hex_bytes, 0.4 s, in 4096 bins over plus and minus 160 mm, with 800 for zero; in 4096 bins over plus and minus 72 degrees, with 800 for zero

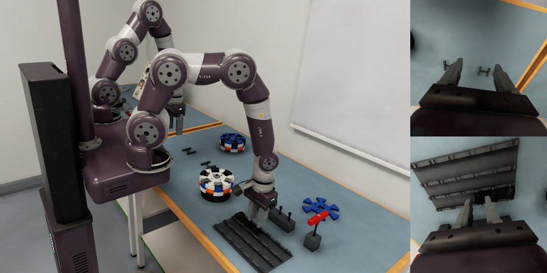R 190 614 744, -1 100 0, -57 -1 82, 30. L -114 506 1201, 0 100 0, -57 0 82, 70. Base. Camera 669, 2 41 91, 100 -4 0

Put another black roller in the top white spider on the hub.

7FB7FC87E800800800AE280280580080080080041D800800800
